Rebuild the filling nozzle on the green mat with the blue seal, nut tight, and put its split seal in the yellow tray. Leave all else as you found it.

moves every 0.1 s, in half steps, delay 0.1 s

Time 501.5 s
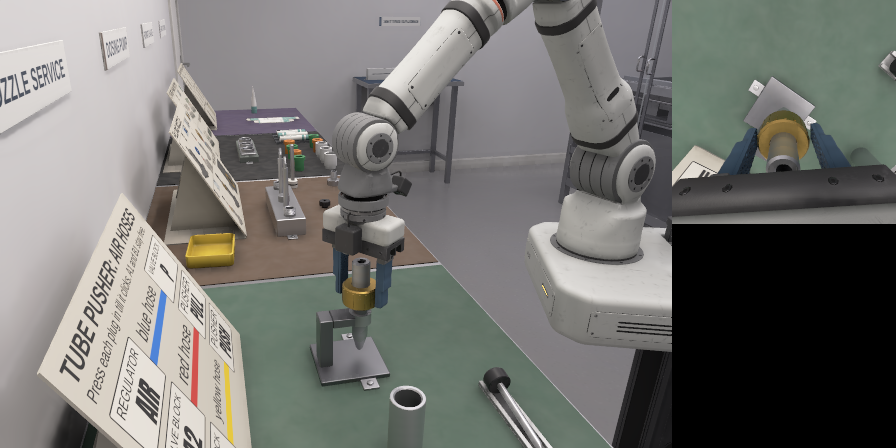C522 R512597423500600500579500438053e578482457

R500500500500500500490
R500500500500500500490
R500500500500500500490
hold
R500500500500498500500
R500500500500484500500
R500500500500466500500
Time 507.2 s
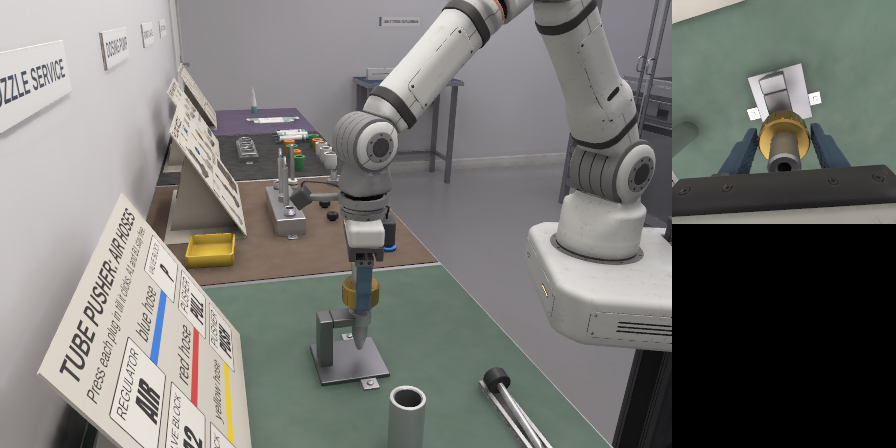C522 R512597423500600500506500600061e578482457

R500500500499612499500
R500500500500612500500
R500498500499614501500
R500498500499614501500
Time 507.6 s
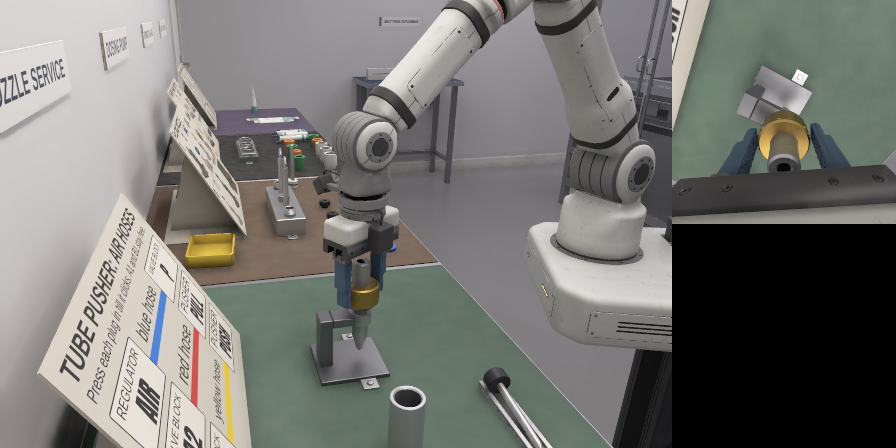C522 R512597423500600500584500554061e578482457

R500500500500612500500
R501500499499612499500
R500500500499614499500
R501498501499614501500
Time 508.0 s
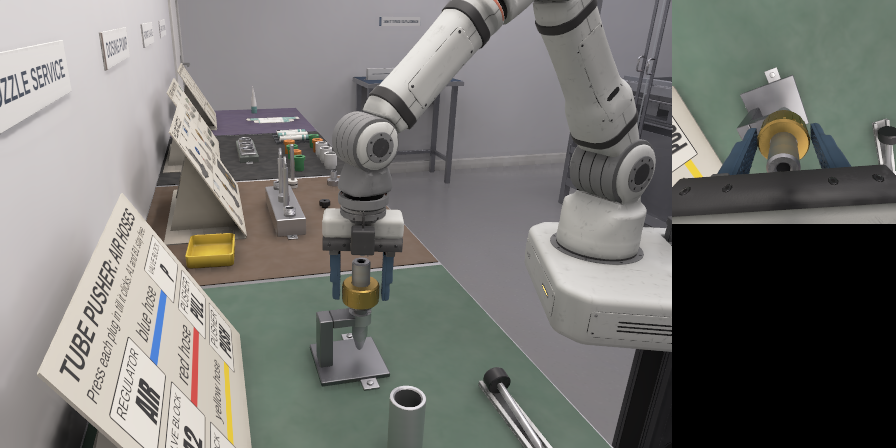C522 R512597423500600500599500485061e578482457

R500500500500606500500
R501500499500566500500
R500500500500524500500
hold
